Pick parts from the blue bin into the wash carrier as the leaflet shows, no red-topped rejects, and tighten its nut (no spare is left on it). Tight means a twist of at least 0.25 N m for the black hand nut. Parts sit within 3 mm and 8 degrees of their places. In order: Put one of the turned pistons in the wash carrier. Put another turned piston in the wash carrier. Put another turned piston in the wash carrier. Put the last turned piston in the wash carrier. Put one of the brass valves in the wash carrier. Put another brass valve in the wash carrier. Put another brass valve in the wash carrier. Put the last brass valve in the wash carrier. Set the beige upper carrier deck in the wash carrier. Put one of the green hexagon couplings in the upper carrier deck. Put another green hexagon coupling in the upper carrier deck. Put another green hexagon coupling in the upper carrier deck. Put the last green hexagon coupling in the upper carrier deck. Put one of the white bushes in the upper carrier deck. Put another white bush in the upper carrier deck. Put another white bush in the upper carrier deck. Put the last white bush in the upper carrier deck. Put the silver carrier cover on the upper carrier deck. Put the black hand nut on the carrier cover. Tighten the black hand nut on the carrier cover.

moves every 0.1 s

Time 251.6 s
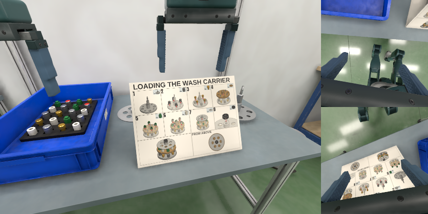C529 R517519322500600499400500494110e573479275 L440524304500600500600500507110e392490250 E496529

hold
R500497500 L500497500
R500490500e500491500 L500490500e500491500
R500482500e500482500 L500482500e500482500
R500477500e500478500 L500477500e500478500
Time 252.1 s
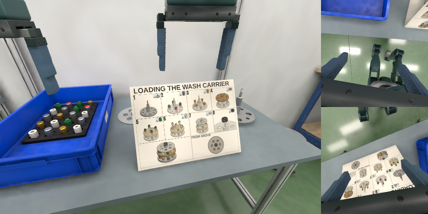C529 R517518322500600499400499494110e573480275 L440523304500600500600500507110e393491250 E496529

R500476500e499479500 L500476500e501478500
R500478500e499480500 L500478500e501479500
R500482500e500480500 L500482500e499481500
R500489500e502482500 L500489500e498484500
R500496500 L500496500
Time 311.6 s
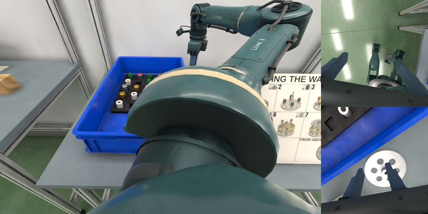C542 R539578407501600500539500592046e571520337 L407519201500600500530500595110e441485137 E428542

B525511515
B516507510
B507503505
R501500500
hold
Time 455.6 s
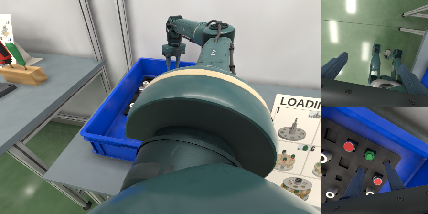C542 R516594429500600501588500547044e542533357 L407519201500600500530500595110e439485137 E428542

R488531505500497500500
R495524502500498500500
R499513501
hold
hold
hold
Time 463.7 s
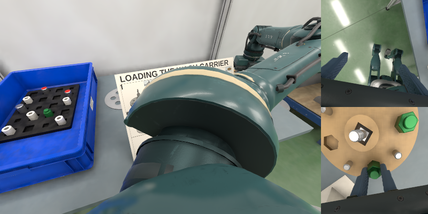C542 R595594394499600500600501491026e580525322 L407519201500600500530500595110e439485137 E428542

R500505500
hold
hold
R500501500500500500512
hold
hold
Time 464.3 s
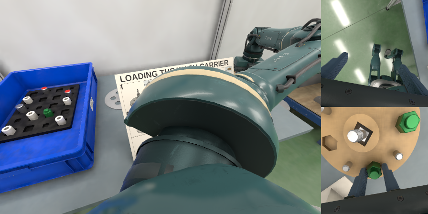C542 R595595394499600500600501491037e580525322 L407519201500600500530500595110e439485137 E428542

hold
R500498500
R500490500
R498480501500498500500
R490471504500492499500
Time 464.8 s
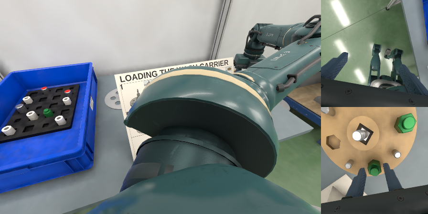C542 R595591395499600500600501492038e580523322 L407519201500600500530500595110e439485137 E428542

R482467508500486499506
R481472509500485499500
R485481507500488500500
R492491504500494500500
R497497502
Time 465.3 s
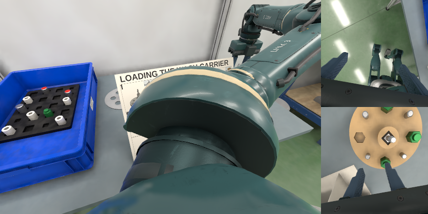C542 R587578398500600500599500513044e577517324 L407519201500600500530500595110e439485137 E428542

hold
hold
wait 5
R499501500
hold
R500500500
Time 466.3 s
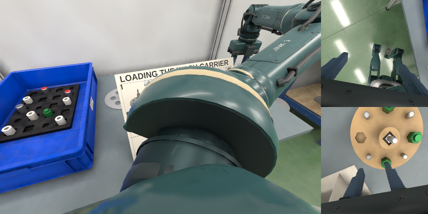C542 R587578398500600500599500513044e577517324 L407519201500600500530500595110e439485137 E428542

hold
B501500501
B506502505
B514504512
B524507521
B534511529
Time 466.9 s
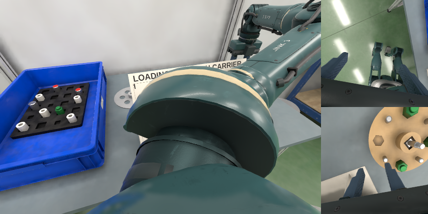C542 R587578398500600500599500513044e580517323 L407519201500600500530500595110e440485137 E428542

B543514537
B550516543
B556518548
B559520551
B562521554
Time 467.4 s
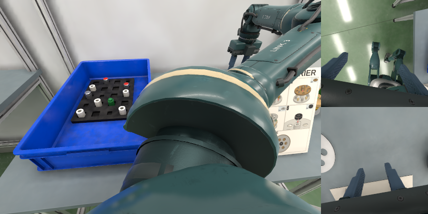C542 R587578398500600500599500513044e583517322 L407519201500600500530500595110e441485138 E428542

B562522555
B562521554
B559520552
B555518548
B549517543
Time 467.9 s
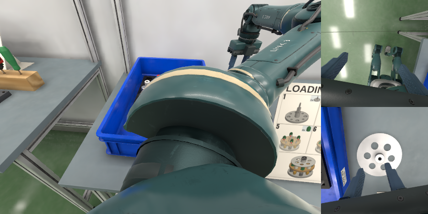C542 R587578398500600500599500513044e582517323 L407519201500600500530500595110e441485138 E428542

B543514537
B534511530
B525508522
B515504513
hold
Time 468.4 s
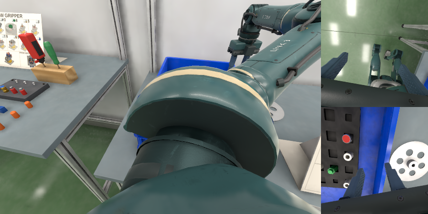C542 R587578398500600500599500513044e578517324 L407519201500600501530499595110e440485137 E428542

hold
hold
hold
hold
hold
hold
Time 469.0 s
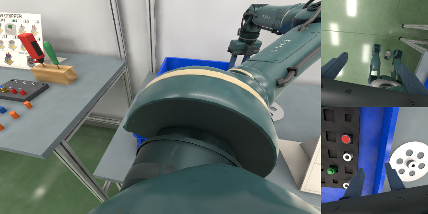C542 R587578398500600500599500513044e577517324 L407519201500600500530500595110e439485137 E428542

R492501498500495500500
R482503494500489500500
R468506490500481500500
R455509486500473500500
R446511484500467500500
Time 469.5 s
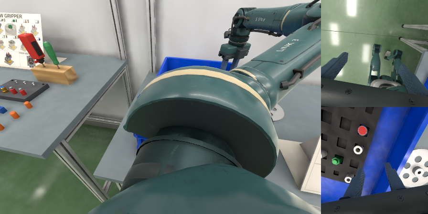C542 R573581394500600500591500540044e579515320 L407519201500600500530500595110e439485137 E428542

R442512483500464500500e503501495
R443516482499465500500e501505501
R449522484499469500500e499506506
R462529489500477500500e499510509
R476534493500486501500
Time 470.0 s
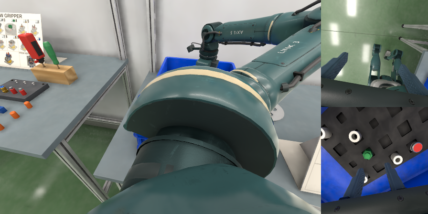C542 R546592386501600500553499584044e579518321 L407519201500600500531500595110e439485137 E428542

R488531496500493501500
R495523499
R499512500
R500504500500500500500
hold
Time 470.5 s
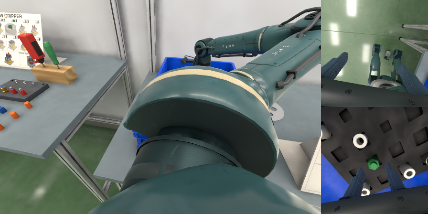C542 R543602385500600500548500588044e578521324 L407519201500600500530500595110e439485137 E428542

hold
hold
hold
R502500500
hold
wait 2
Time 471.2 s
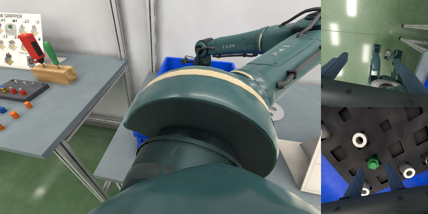C542 R543602385500600500548500588044e578521324 L407519201500600500530500595110e439485137 E428542

R498508499500499500500
R497517499499497500500
R498521500
R500520500500500500460
R500512500501500501460
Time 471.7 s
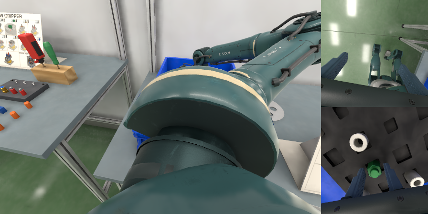C542 R542611384500600500546500589035e577523326 L407519201500600500530500595110e439485137 E428542

R499503500500500501460
R500500499500500500500
R500500500
hold
hold
hold
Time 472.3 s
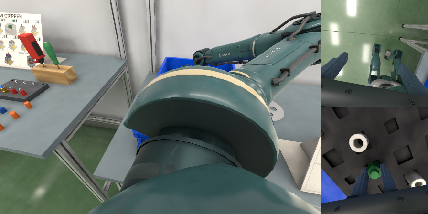C542 R542611384500600500546500589026e577523326 L407519201500600500530500595110e439485137 E428542

R500490500e502500497
R499479501500501500500e502496495
R495466504500503500500e500491496
R490455508500506500500e497488499
R481450515500510500500e491489508
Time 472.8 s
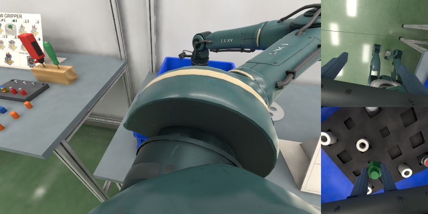C542 R539594387500600500552500586026e577520325 L407519201500600500530500595110e439485137 E428542

R474450522500513500500e484490518
R470455525500515500500e479492525
R469460524500515500500e478494525
R476471519500512500500
R485482513500508500500
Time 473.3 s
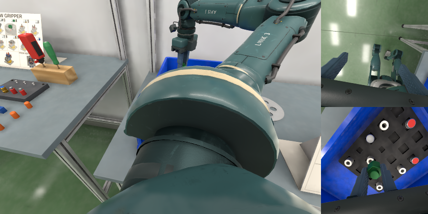C542 R525573399500600500571500571026e567516336 L407519201500600500530500595110e439485137 E428542

R493491506500504501500
hold
R500500500
hold
B499500499
B495498496
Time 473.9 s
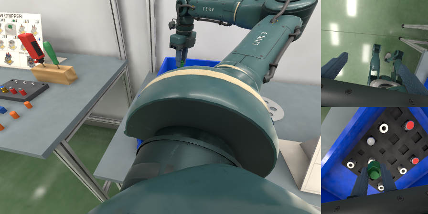C542 R524572400499600500572501569026e566515337 L407519201500600500530500595110e439485137 E428542

R500500500 B488495488
B479491479
B470488471
B462485464
B456483457
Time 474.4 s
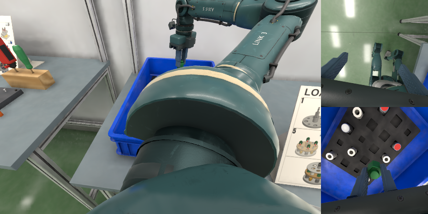C542 R524572400499600500572501569026e566515337 L407519201500600500530500595110e439485137 E428542

B450481451
B445480446
B440479442
B437478439
B436477438
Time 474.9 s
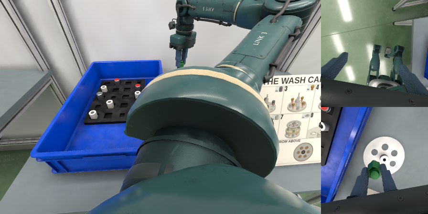C542 R524572400499600500572501569026e566516337 L407519201500600500530500595110e439485137 E428542

B436477438
B437477438
B439478440
B442479444
R499499499500500499500 B446480448
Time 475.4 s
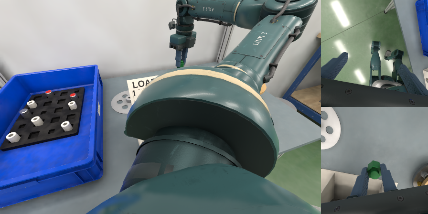C542 R524572400499600500572501569026e566516337 L407519201500600500530500595110e439485137 E428542

B452482454
R499500500 B459485460
B467487467
B475490474
B483493483
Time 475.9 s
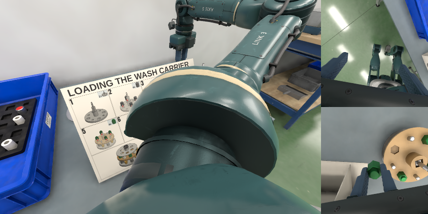C542 R523572400499600500572501569026e565515337 L407519201500600500530500595110e439485137 E428542

B491496491
hold
hold
hold
hold
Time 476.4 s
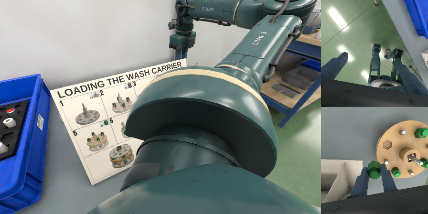C542 R524572400500600500572500569026e566515338 L407519201500600500530500595110e439485137 E428542

R501501501
R503508505500502500500
R506517511500504500500
R510530520500507500500
R513538526500509500500
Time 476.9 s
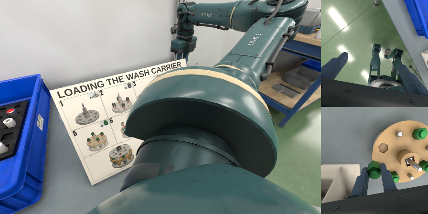C542 R526579405500600499577501564026e564518340 L407519201500600501530500595110e439485137 E428542

R512533523501507500500
R509523516501505500500
R505511508
hold
R500500500
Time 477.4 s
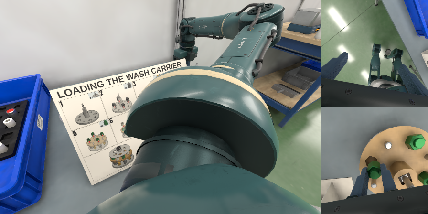C542 R530590412500600500582500558026e560522345 L407519201500600500530500595110e439485137 E428542

hold
hold
hold
R499499500
R498500500
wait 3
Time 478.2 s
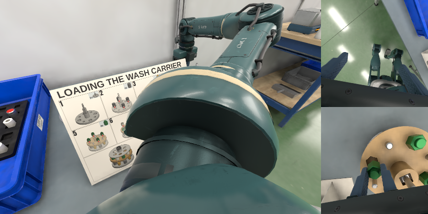C542 R530590412500600500582500558026e560522345 L407519201500600500530500595110e439485137 E428542

R498499500
R496500501499500501500
R496502502
R496504502
R498505501
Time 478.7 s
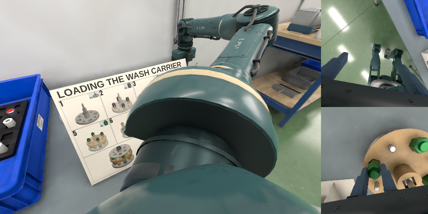C542 R528592413499600499582502558026e559523346 L407519201500600500530500595110e439485137 E428542

R500506500
R500507500
R500508500
hold
hold
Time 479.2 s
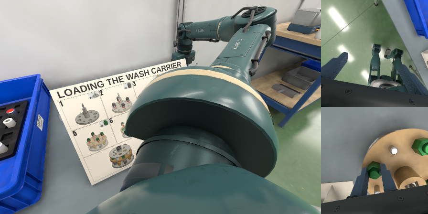C542 R528595413499600499582501558026e559523346 L407519201500600500530500595110e439485137 E428542

hold
R500500500500500500512
hold
hold
hold
R500496499
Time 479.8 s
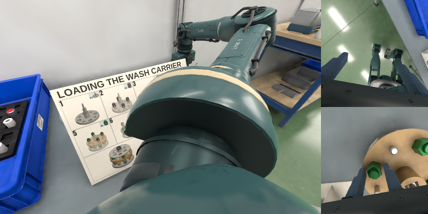C542 R528595413499600499582501558038e559523346 L407519201500600500530500595110e439485137 E428542

R500489499
R504481494500502500500e507496494
R509474486500504499500
R514472478501506499508
R518476471501508500500
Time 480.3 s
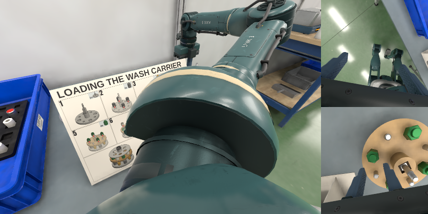C542 R531584407500600500585500553040e564518340 L407519201500600500530500595110e439485137 E428542

R517482472500508500500
R513489479499506500500
R507494488499504500500
R503498495
hold
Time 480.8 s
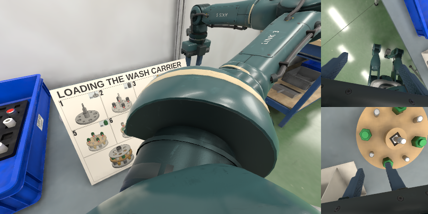C542 R537578397500600500589500545046e571513331 L407519201500600500530500595110e439485137 E428542

R500500500
hold
B502501502
B508504509
B517508518
B526512528
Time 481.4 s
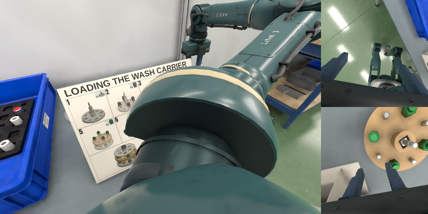C542 R537578397500600499589500545046e570513331 L407519201500600500530500595110e439485137 E428542

B534516536
B541519544
B547523551
B552526557
B556528561
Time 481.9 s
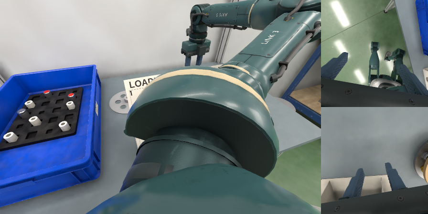C542 R537578397500600499589500545046e570513331 L407519201500600500530500595110e439485137 E428542

B558529564
B559530566
B560531566
B559530565
B557529563
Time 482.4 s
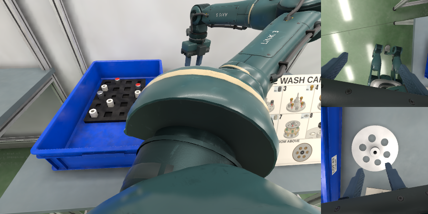C542 R537578397500600499589500545046e571513331 L407519201500600500530500595110e439485137 E428542

B553527559
B549524554
B544521548
B538518541
B530514532
